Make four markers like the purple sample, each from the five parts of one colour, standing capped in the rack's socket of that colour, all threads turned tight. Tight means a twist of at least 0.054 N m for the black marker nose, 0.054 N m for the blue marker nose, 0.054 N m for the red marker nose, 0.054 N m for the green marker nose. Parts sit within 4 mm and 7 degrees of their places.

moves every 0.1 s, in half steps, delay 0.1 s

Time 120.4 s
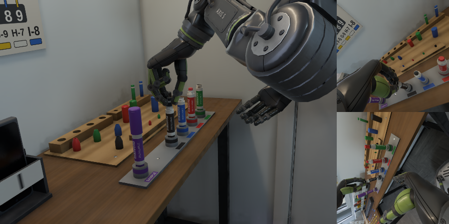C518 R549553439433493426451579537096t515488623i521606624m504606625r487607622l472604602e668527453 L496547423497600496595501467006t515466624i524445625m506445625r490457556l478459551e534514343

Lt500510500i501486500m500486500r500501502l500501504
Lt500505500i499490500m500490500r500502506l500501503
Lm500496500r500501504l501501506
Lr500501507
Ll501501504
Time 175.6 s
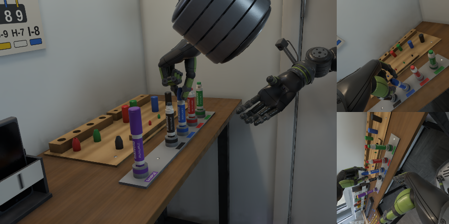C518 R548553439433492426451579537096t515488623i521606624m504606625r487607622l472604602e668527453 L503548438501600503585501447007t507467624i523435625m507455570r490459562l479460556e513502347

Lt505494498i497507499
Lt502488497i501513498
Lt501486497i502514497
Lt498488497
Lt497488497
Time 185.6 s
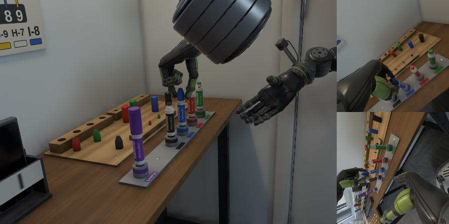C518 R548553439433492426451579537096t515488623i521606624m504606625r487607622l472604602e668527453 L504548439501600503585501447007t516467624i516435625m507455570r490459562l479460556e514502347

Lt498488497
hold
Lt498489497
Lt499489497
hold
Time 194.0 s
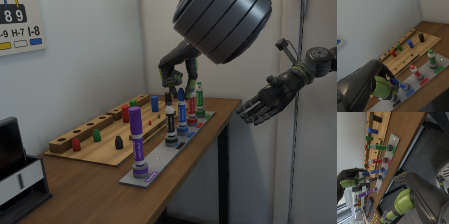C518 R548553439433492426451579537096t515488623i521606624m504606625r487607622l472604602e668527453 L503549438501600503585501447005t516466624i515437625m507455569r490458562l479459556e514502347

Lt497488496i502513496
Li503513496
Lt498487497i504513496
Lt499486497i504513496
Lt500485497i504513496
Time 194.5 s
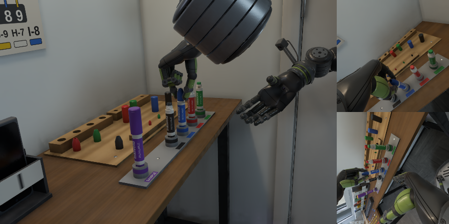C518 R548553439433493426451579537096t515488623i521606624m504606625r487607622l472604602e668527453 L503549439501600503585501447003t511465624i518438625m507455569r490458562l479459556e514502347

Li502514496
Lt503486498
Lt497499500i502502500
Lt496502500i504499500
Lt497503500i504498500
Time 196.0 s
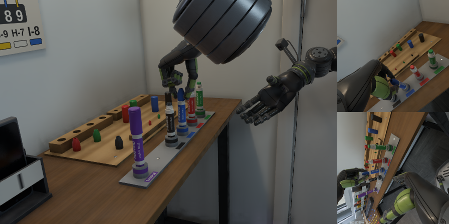C518 R548553439433492426451579537096t515488623i521606624m504606625r487607622l472604602e668527453 L503549438501600503585501447004t516466624i515438625m507455569r490458562l479459556e514502347

Lt498488496i503512496
Lt498487496i504512496
Lt499486497i505513496
Lt500486497
Lt501486497i502513496
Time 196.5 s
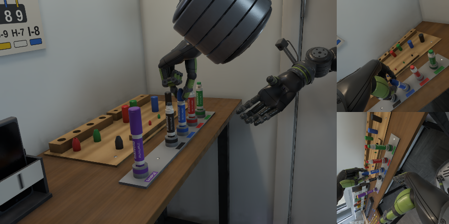C518 R548553439433493426451579537096t515488623i521606624m504606625r487607622l472604602e668527453 L503549439501600503585501447002t509464624i520439625m507455569r490458562l479459556e514502347

Lt502486497i500513496
Lt497498500i502503500
Lt497501501i503500500
Lt496503501i504498500
Lt499504500i502497499
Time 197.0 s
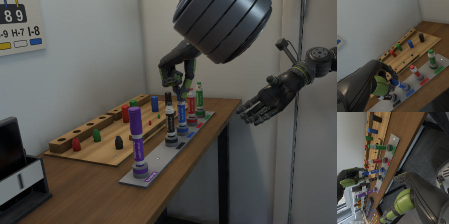C518 R548553439433492426451579537096t515488623i521606624m504606625r487607622l472604602e668527453 L503549438501600503585501447000t503461624i526441625m507455569r490458562l479459556e514502347

Lt504506500i496494500
Lt511507500i490494500
Lt513506500i487495500
Lt510501499i491499500
Lt506495498i497506499
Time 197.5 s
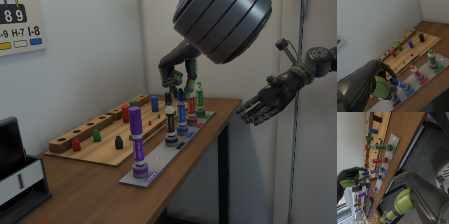C518 R548553439433492426451579537096t515488623i521606624m504606625r487607622l472604602e668527453 L503549438501600503585501447010t513470625i517433625m507455569r490458562l479459556e514502347

Lt502488497i501512498
Lt501487497i502514497
Lt498489498
Lt497489497
Lt497488497i503512496
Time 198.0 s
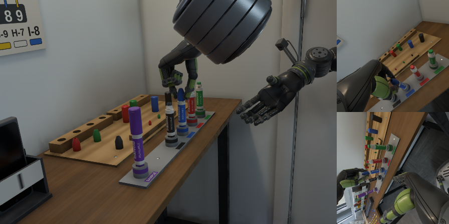C518 R548553439433492426451579537096t515488623i521606624m504606625r487607622l472604602e668527453 L503549438501600503585501447004t516465624i515437625m507455569r490458562l479459556e514502347

Lt498488497i504513496
Lt498487497i504513496
Lt499486497i503513496
Lt500486497i502514496
Lt502486497i502514496
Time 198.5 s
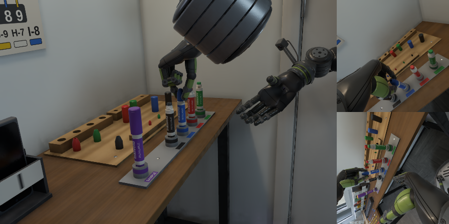C518 R548553439433493426451579537096t515488623i521606624m504606625r487607622l472604602e668527453 L503549438501600503585501447001t508463624i521439625m507455569r490458562l479459556e514502347

hold
L501500502t497500500i503502499
Lt495503500i504499499
Li503498500
Lt502505500i499495500
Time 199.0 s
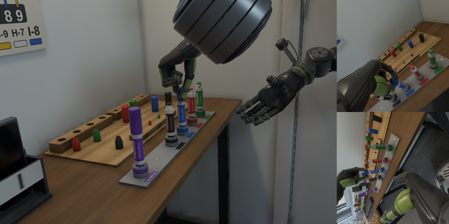C518 R548553439433492426451579537096t515488623i521606624m504606625r487607622l472604602e668527453 L503549438501600503585501447000t503462624i527441625m507455569r490458562l479459556e514502347

Lt508507500i492493500
Lt513507500i487494500
Lt512503500i490497500
Lt508498500i495503500
Lt503491498i499510498
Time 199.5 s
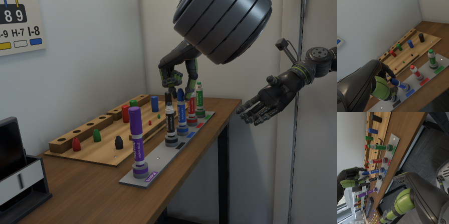C518 R548553439433492426451579537096t515488623i521606624m504606625r487607622l472604602e668527453 L503549439501600503585501447010t513470624i517433625m507455569r490458562l479459556e514502347

Lt501486497i501514497
Lt498488497i502513497
hold
Lt498488497
Lt497488497i503512496
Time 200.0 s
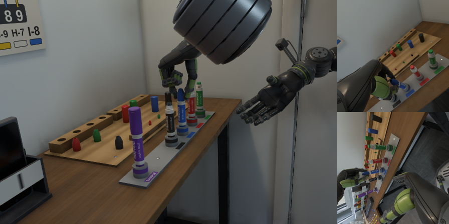C518 R548553439433492426451579537096t515488623i521606624m504606625r487607622l472604602e668527453 L503549439501600503585501447004t514466624i516438625m507455569r490458562l479459556e514502347

Lt498487497i504513496
Lt498486497i504513496
Lt500485497i504513496
Lt500485497i502514496
Lt502486497
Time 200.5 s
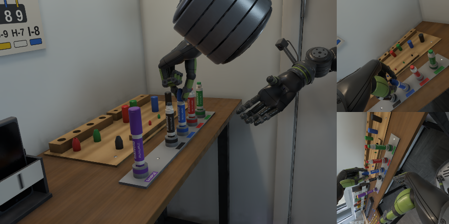C518 R548553439433493426451579537096t515488623i521606624m504606625r487607622l472604602e668527453 L503549439501600503585501447001t508463624i522439625m507455569r490458562l479459556e514502347

Lt497499500i502503500
Lt497502500i504499500
Lt497503500i505498499
Lt500504500i501496499
Lt505507500i495494500
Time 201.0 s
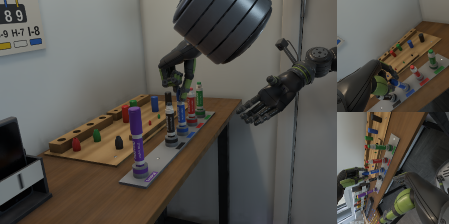C518 R548553439433492426451579537096t515488623i521606624m504606625r487607622l472604602e668527453 L503549439501600503585501447000t502462624i528441625m507455569r490458562l479459556e514502347

Lt511507500i489493500
Lt513505500i488495500
Lt509500500i492500500
Lt505493498i498507499
Lt502487497i501513498
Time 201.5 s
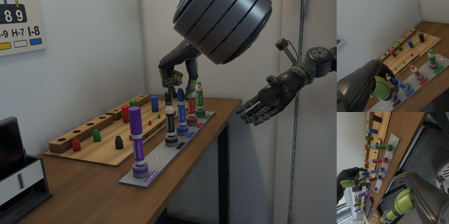C518 R548553439433492426451579537096t515488623i521606624m504606625r487607622l472604602e668527453 L503549438501600503585501447010t515470624i516433625m507455569r490458562l479459556e514502347

Lt501487497i502514497
Lt498489497
Lt497489497
Lt497488497i503512496
Lt498487497i504513496
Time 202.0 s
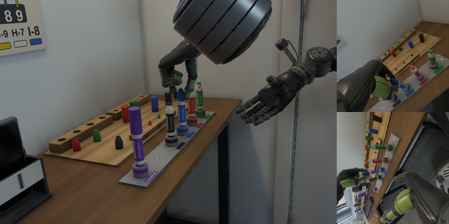C518 R548553439433492426451579537096t515488623i521606624m504606625r487607622l472604602e668527453 L503549439501600503585501447004t514465624i516438625m507455569r490458562l479459556e514502347

Lt498487497i504513496
Lt499486497i503514496
Lt500486497i502514496
Lt501486497i501514496
Lt503486497
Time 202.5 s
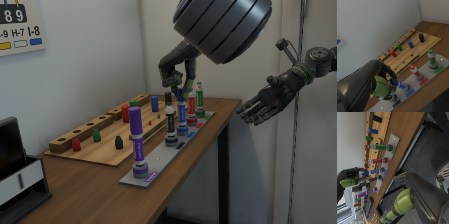C518 R548553439433493426451579537096t515488623i521606624m504606625r487607622l472604602e668527453 L503549439501600503585501447000t506462624i523440625m507455569r490458562l479459556e514502347

Lt497500500i503501500
Lt496503501i505498500
Lt498504501i503497500
Lt503506500i498494500
Lt510507500i491493500
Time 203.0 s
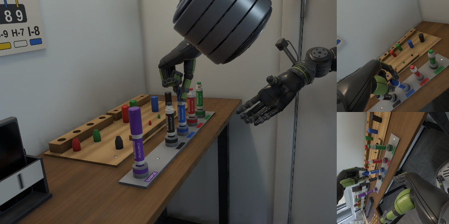C518 R548553439433493426451579537096t515488623i521606624m504606625r487607622l472604602e668527453 L503549438501600503585501447001t501464625i528440625m507455569r490458562l479459556e514502347

Lt513506500i487494500
Lt511503499i490498499
Lt506496499i496505499
Lt502489497i500511498
Lt501486497i502514497
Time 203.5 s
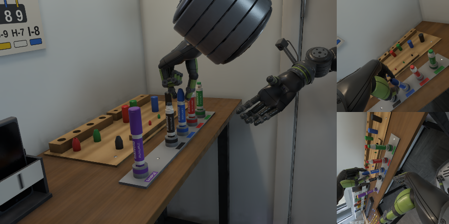C518 R548553439433492426451579537096t515488623i521606624m504606625r487607622l472604602e668527453 L503549439501600503585501447007t516467624i515436625m507455569r490458562l479459556e514502347

Lt498488497i502512497
Lt497489497i502512497
Lt497488497i502512497
Lt498488497i503513496
Lt498487497i504513496
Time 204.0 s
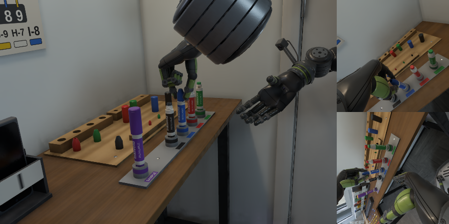C518 R548553439433492426451579537096t515488623i521606624m504606625r487607622l472604602e668527453 L503549439501600503585501447004t513465624i516438625m507455569r490458562l479459556e514502347

Lt498486497i504514496
Lt499485497i503514496
Li502514496
Lt503486497
Lt498499500i503502500
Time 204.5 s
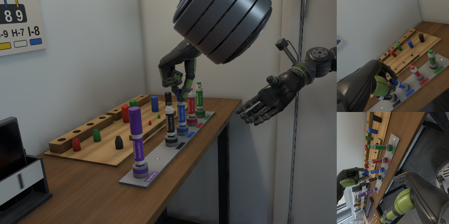C518 R549553439433493426451579537096t515488623i521606624m504606625r487607622l472604602e668527453 L503549439501600503585501447000t506462624i523440625m507455569r490458562l479459556e514502347

Lt496502500i504499500
Lt497503500i504498499
L503500501t500505500i500496499
Lt507507500i494493500
Lt512507500i488493500
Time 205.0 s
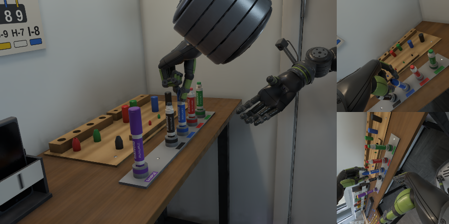C518 R548553439433493426451579537096t515488623i521606624m504606625r487607622l472604602e668527453 L503549438501600503585501447001t502464624i528440625m507455569r490458562l479459556e514502347

L501498502t513505500i489496500
Lt508499500i493502500
Lt504492498i499509499
Lt501486497i501514497
Lt498487497i502513497
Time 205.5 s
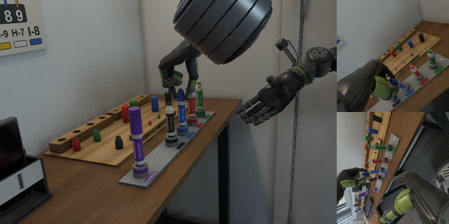C518 R548553439433493426451579537096t515488623i521606624m504606625r487607622l472604602e668527453 L503549438501600503585501447007t516467624i515436625m507455569r490458562l479459556e514502347

hold
Lt498488497
Lt498488497i503513496
Lt498487497i504513496
Lt498486497i504514496
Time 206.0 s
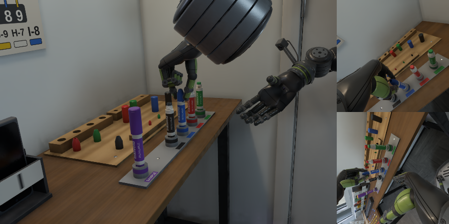C518 R548553439433493426451579537096t515488623i521606624m504606625r487607622l472604602e668527453 L503549439501600503585501447004t513465624i516437625m507455569r490458562l479459556e514502347

Li504514496
Lt500486497i502514496
Lt502486497
Lt497498500i502502500
Lt497501500i504500500
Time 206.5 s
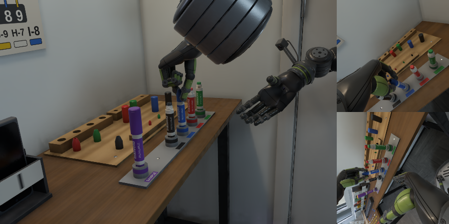C518 R548553439433493426451579537096t515488623i521606624m504606625r487607622l472604602e668527453 L503549438501600503585501447000t505461624i524441625m507455569r490458562l479459556e514502347

Lt496503500i505499499
Lt499504500i502497499
Lt504506500i496494500
Lt511507500i490493500
Lt513506500i487495500
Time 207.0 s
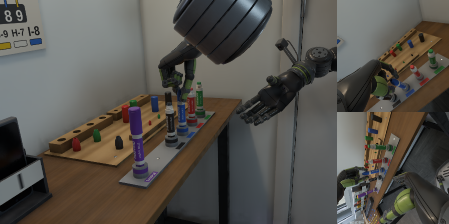C518 R548553439433492426451579537096t515488623i521606624m504606625r487607622l472604602e668527453 L503549438501600503585501447005t504466624i526437625m507455569r490458562l479459556e514502347

Lt510501500i491499500
Lt505495499i496506500
Lt502488497i501512498
Lt501486497i502514497
Lt498488497
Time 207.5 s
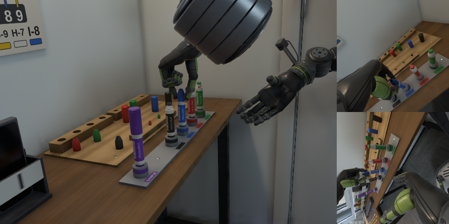C518 R548553439433492426451579537096t515488623i521606624m504606625r487607622l472604602e668527453 L503549438501600503585501447006t516467624i515437625m507455569r490458562l479459556e514502347

Li502512496
Lt497488497i503513496
Li504513496
Lt498486497i504513496
Lt498486497i503514496
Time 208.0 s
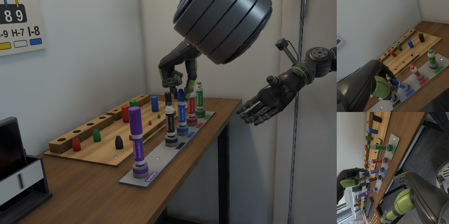C518 R548553439433493426451579537096t515488623i521606624m504606625r487607622l472604602e668527453 L503549439501600503585501447004t512465624i519438625m507455569r490458562l479459556e514502347

Lt499485497i502514496
Li501514496
Lt502486497i500514496
Lt495499499i503502499
Lt493501499i505500499
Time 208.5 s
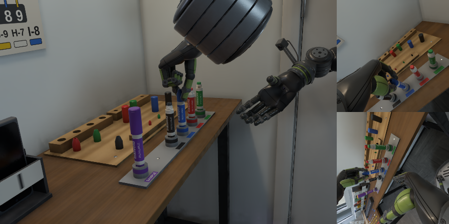C518 R549553439433492426451579537096t515488623i521606624m504606625r487607622l472604602e668527453 L504549438501600503585501447000t508462625i525441626m507455569r490458562l479459556e514502347

Lt494502499i503498499
L501500502t500505500i498495500
Lt508507500i492493500
Lt513506500i488494500
Lt512503500i490498500
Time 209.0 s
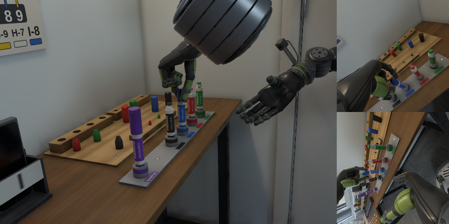C518 R548553439433492426451579537096t515488623i521606624m504606625r487607622l472604602e668527453 L503549438501600503585501447007t507468624i523435625m507455569r490458562l479459556e514502347

Lt507498499i494503499
Lt503491498i499510498
Lt501486497i502514497
Lt498488497i502513497
hold
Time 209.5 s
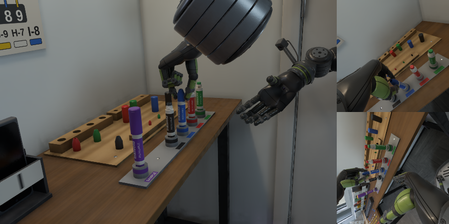C518 R548553439433493426451579537096t515488623i521606624m504606625r487607622l472604602e668527453 L503549439501600503585501447005t516466624i515437624m507455569r490458562l479459556e514502347

Lt497488497i502512497
Lt497488497i503513497
Lt497487497i505513496
Lt497486497i505514496
Li504514496
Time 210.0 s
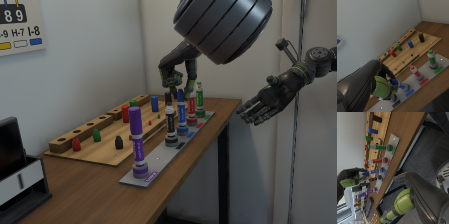C518 R549553439433493426451579537096t515488623i521606624m504606625r487607622l472604602e668527453 L503549439501600503585501447004t514465624i518437626m507455569r490458562l479459556e514502347

Lt497485497i502514496
Li500514496
Lt492497499i502503499
Lt491501499i504497500
Lt491503499i505494501
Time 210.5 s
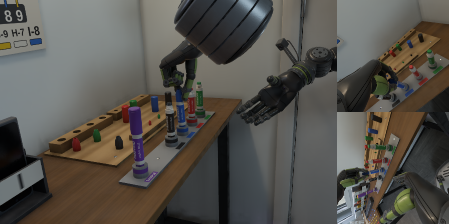C518 R549553439433492426451579537096t515488623i521606624m504606625r487607622l472604602e668527453 L504549439501600503585500447000t509461625i524445624m507455569r490458562l479459556e514502347

Lt497504500i502494501
Lt505507500i495493500
L503496501t512507500i489494500
Lt513505500i488495500
Lt509500500i492500500
